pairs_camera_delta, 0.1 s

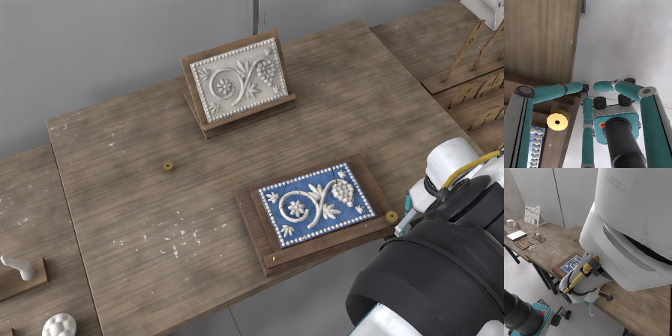R 383 149 1063, 0 55 84, 8 83 -55, 20, tips 0 -17 200, 14 8 199, -14 8 199. Base. Camera 997, 0 -55 -84

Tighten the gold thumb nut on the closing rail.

position x=-1 y=+4 z=+6 grip=+1 thumb thumb_x=+0 thumb_y=+0 thumb_z=-1 index index_x=+0 index_y=+0 index_z=+0 middle middle_x=+0 middle_y=+0 middle_z=+0 | base forward=+0 left=+0 turn_left=+0.0
